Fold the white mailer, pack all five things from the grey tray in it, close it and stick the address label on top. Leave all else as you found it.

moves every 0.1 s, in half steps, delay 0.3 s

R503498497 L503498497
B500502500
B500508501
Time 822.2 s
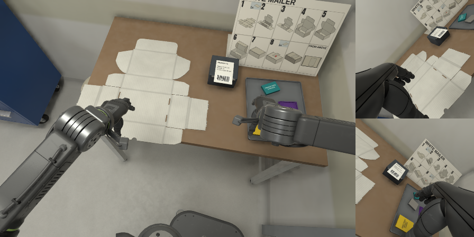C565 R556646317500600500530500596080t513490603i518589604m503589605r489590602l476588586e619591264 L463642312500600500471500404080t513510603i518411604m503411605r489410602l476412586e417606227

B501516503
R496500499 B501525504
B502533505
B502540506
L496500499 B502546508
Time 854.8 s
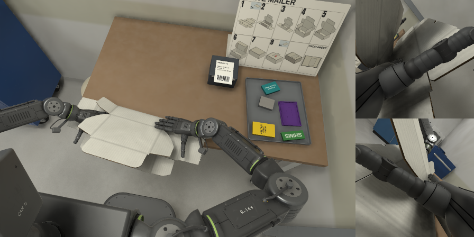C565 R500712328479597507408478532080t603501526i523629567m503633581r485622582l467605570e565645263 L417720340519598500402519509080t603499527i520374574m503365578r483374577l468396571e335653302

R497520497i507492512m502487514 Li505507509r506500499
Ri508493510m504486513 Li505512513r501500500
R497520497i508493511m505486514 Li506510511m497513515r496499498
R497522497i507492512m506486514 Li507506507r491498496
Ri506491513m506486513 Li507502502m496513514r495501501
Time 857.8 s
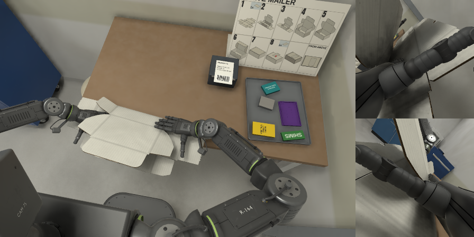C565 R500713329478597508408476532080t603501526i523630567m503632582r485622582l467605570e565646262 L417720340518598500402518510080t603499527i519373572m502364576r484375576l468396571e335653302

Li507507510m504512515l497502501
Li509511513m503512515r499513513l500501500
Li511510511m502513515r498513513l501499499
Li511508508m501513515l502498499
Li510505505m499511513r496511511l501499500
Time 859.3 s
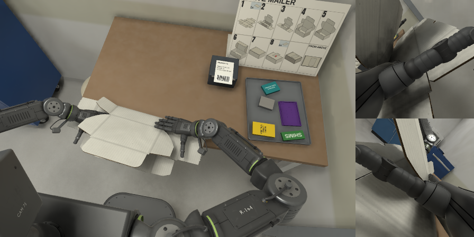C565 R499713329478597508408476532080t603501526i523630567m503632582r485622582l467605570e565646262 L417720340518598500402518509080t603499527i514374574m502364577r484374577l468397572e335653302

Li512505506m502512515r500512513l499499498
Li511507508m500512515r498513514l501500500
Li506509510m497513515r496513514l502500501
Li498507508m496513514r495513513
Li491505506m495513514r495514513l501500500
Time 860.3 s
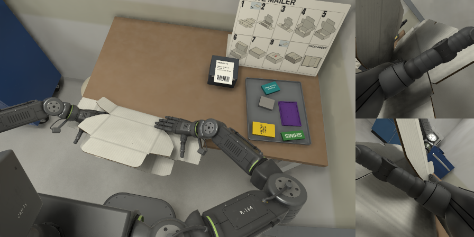C565 R500713329478597508408476532080t603501526i522630567m503632582r485622582l467605570e565646263 L418719340519598500402519510080t603499527i520378580m501368582r482378581l468396571e335653302

Li504512512m506512513r507512511
R498520496 Li509511511m507512512r508512511
R500508484493496484500 Li511511510m506511511r507511510
R504494471491500479500 Li511511510m503508509r504511510
R507478464491500477500 Li509511509m499508509r500510510
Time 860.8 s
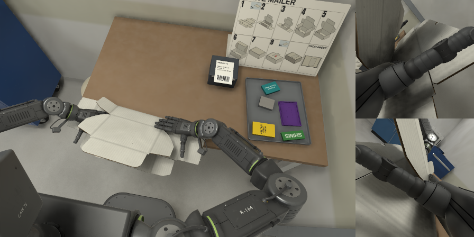C565 R500713329478597508408476532080t603501526i522630567m503632582r485622582l467605570e565646262 L418719340520598500402520509080t603499527i521380582m505369584r487379582l468396571e335653302

R509462465493500478500i502490515m502495506l499499501 Li505509508m494507508r495510510
R498500499500500500500i502489514m502495506 L498500499500500500500i501507507m488505506r490511511
Ri503488513l499499501 Li498508508m486505505r489512510
Ri504488513m501500500 Li495508508m486505504r489510508
Ri504489511m500503496 Li491504504m493501500r492506503
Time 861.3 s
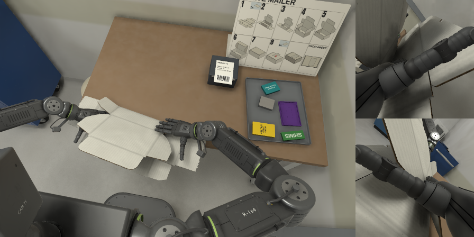C565 R501708324485599505408484535080t603501526i522624577m504627588r485622582l467604571e567641260 L418719340521598499403521509080t603499527i526380581m505369583r487378582l468396571e335653301

R500506500i503491510m499503496 L497506500i488501500m503500499r496501500
Ri501491510 Li489498497m514498498r503496497
R505482491499498492500i499492509 L496514502499498510500i494496495m514499499r511495496
R513444479498500487500i498492509 L493524502498498517500i503495495m514500500r512495495
R517414486498498487500i497491510 L492526501499498520500i512496496m513503503r513497496
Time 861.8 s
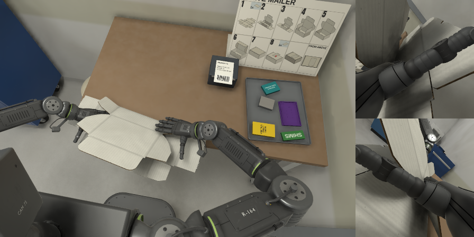C565 R500710326480598506409479535080t603501526i525622579m504629585r485622582l466604571e566643260 L418718341522598499403522509080t603499527i515381583m499371585r479381583l468396572e335653301

R519404508499496492500i498494506 Li513500500m508507509r510501500
R523418541501494496500i499501499 Li512505505m501509512r504507508l499499499
R526436567498494499500i501506493 Li511507508m491512516r496510513l496498497
R529454583i502508491e483490557 Li505509511m486512516r488513514l494498495
R528468590i502505495 Li498511513m486512515r489513514l498499498
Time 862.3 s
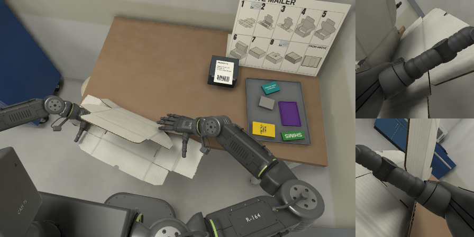C565 R503695326486599506407485533080t603501526i520614589m504629585r485622582l466604571e568637257 L417720342516599499402516507080t603499527i527374574m513365576r493373574l468395570e336653303

R525484585501502498500 Li491510512m487513515r489513514l502500501
R524500573501504498500 L494522500i488509511m487511513r489514513
R524512561501506498500i500499501 Li487511511m487508509r490514512l502500501
R526520549500508500500i500499500 Li488510510m488506506r493514513l502502502
R533522539501510498500 Li493506506m493505505r500513513
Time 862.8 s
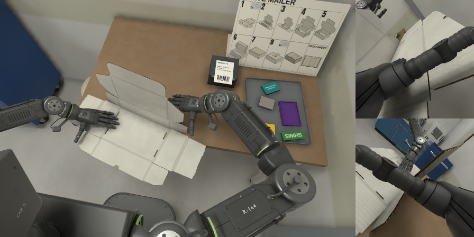C565 R509689343486599505407485532080t603501526i523621581m504629585r485622582l466604571e564636269 L418719341518598500402518509080t603499527i523377579m503368582r483377580l466395569e336653302

R539522528501510498500 Li500505505m500503504r507513513l500499499
R560516507501512498500 Li506503504m506501502r513510511
R585508481500518500500e523492451 Li510504505m511499500r514510510
R609504456500524500500e534488424 Li511507507m512500500r514511511l500500499
R622500438501528498500e537482408 Li509507507m509502502r512513513
